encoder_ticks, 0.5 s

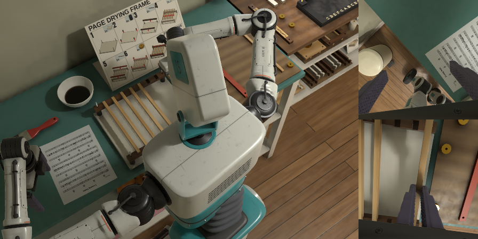R joints 108 51 -107 111 -81 83 65, 426 -229 138, 0 -1 -100, -13 -99 1, 11. L joints 84 83 -64 115 98 -109 84, 353 406 213, 0 0 -100, 77 -64 0, 128. Torso joints 345. Base. Camera -356 416 1438, 42 -35 -84, -66 -75 -2
3280,2626,825,3313,1132,2997,2791,11,3008,2991,1321,3361,3168,811,3005,128,345,0,0,2048

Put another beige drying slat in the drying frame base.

3255,2502,829,3283,1134,2957,2881,7,3006,2993,1320,3362,3168,814,3004,128,346,0,0,2048
